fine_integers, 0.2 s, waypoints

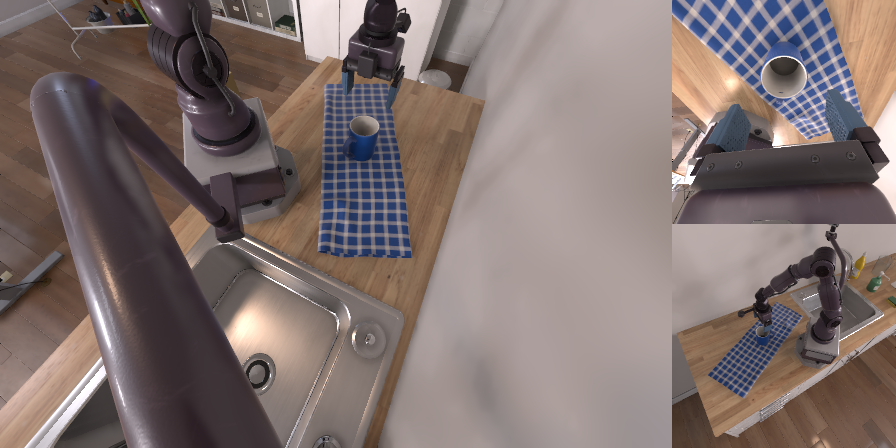R 316 20 186, 0 0 -100, 71 -71 0, 94. Camera 90 -421 506, 14 42 -90, 95 -31 0
31560,2031,18593,-29008,-11977,4,9364

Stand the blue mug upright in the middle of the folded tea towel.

31548,2021,20891,-29016,-11978,70,9364
